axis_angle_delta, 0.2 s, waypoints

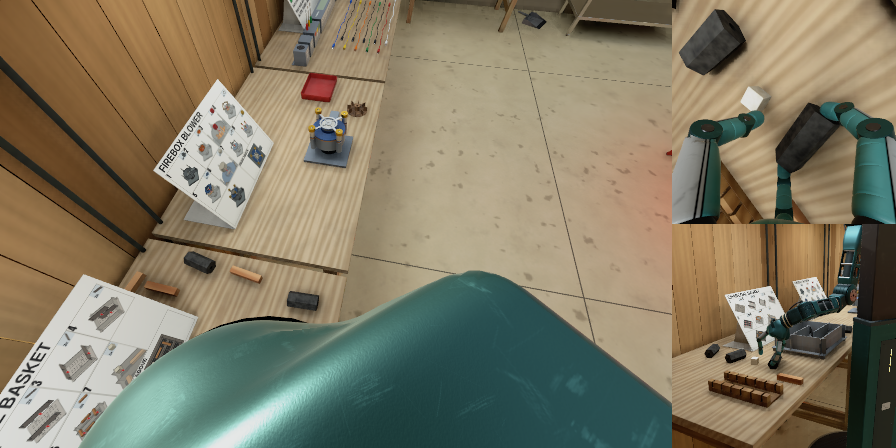R 55 442 44, 21 31 -93, -53 -76 -37, 82, tips 0 -35 152, 49 28 153, -49 28 152. Base. Camera 80 -46 849, 38 -35 -86, -67 -74 0

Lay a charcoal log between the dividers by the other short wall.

position: 0.0 0.0 0.1; gripper: 6.7; index: -1.4 -0.8 -0.1; middle: 1.4 -0.8 -0.1
base: 0.0 0.0 0.0
